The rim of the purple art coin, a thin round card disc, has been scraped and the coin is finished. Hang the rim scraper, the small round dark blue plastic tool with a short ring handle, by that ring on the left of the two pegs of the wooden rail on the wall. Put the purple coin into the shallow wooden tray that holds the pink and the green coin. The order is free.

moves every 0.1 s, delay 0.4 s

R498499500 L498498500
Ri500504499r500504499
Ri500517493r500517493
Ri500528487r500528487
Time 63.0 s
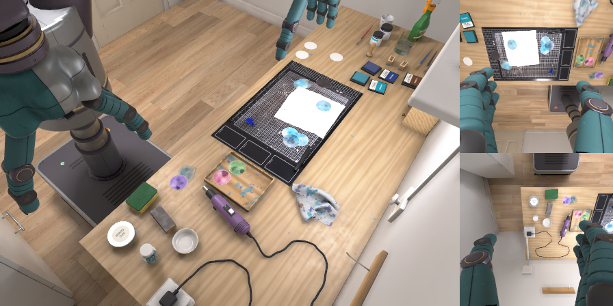C554 R432622335500600500563500578202t500381732i537616735m500616735r463616735e346490393 L559644468500600500437500423202t500620732i537383734m500383734r463383734e462514504

Ri500537478r500537478
Ri500527482r500527482
Ri500520485r500520485
Ri500511491r500511491
hold
Rt500501500
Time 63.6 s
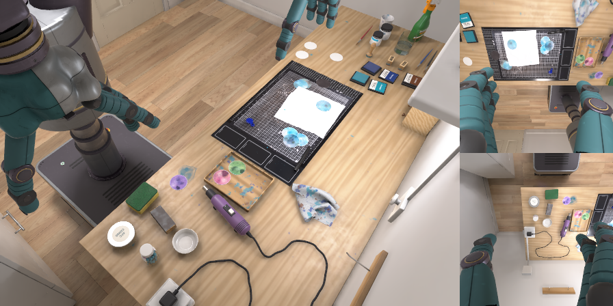C554 R432622335500600500563500578202t500381732i537649718m500616735r463649718e346490393 L559644468500600500437500423202t500620732i537383734m500383734r463383734e462514504

R498504504500502499500t500506500m500494500
R497513510501505498500t500512500m500489500
R496526518501509496500t500511500m500489500
R495537525501513494500t500510499m500489499
R495545531502516492500t500507500m500489500
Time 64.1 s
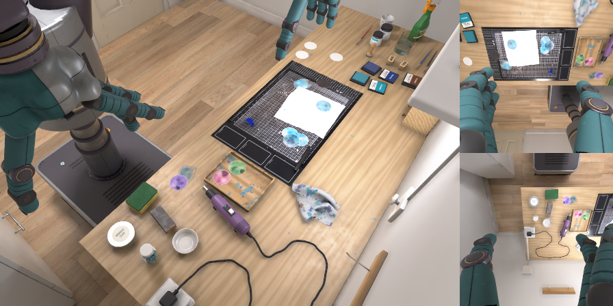C554 R432622335500600500563500577202t500381732i537661709m500616735r463661709e346490393 L559644468500600500437500423202t500620732i537383734m500383734r463383734e462514504

R495548535502517492500t500506500m500489500
R495549535502516491500t500506500m500488500
R495549536502516491500t500507500m500489500
R494550535502517491500t500508500m500489500
R494550535503517491500t500508500m500495500
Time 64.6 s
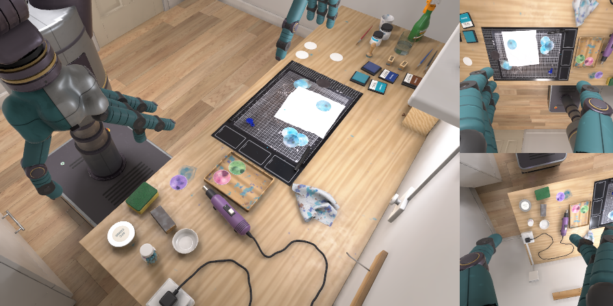C554 R431643349510600501580491559171t500397732i537661710m500596735r463661710e345489394 L559644468500600500437500423202t500620732i537383734m500383734r463383734e462514504

R494550535503517492500t500508500m500495500
R494550536503516492500t500508499
R494550536502516492500t500509499
R494550536502517491500t500499500i500502498m500495500r500502498
R494550536502517491500t500499500i500503497m500499500r500503497e528539466
